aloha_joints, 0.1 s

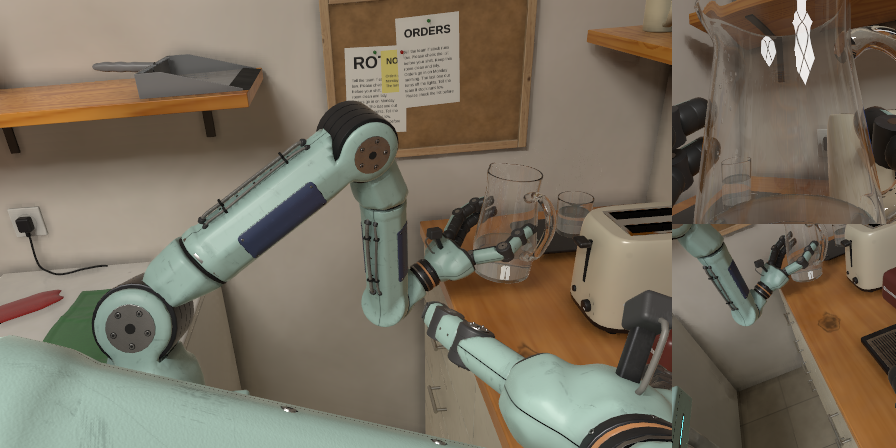R joints 2 7 -3 110 30 81 -24, 515 -90 339, 13 92 -37, 91 -26 -33, 152, tips 0 -92 177, 15 90 178, -15 90 178. L joints 1 51 -37 121 127 138 -132, 676 501 176, 87 30 40, 33 -94 0, 99, tips 0 63 176, 15 -58 178, -15 -60 178. Torso joints 505. Camera 356 -439 642, -1 90 -43, 100 -3 -8
[0.018, 0.885, -0.653, 2.108, 2.220, 2.410, -2.302, 0.65, 0.000, 0.063, 0.176, 0.015, -0.058, 0.178, -0.015, -0.060, 0.178, 0.034, 0.122, -0.046, 1.920, 0.524, 1.421, -0.417, 1.00, 0.000, -0.092, 0.177, 0.015, 0.090, 0.178, -0.015, 0.090, 0.178, 0.505]

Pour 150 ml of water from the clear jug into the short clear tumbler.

[-0.038, 0.928, -0.595, 2.166, 2.382, 2.505, -2.416, 0.55, 0.000, 0.028, 0.172, 0.015, -0.027, 0.175, -0.015, -0.029, 0.175, 0.035, 0.120, -0.047, 1.924, 0.526, 1.421, -0.420, 1.00, 0.000, -0.092, 0.177, 0.015, 0.090, 0.178, -0.015, 0.090, 0.178, 0.506]
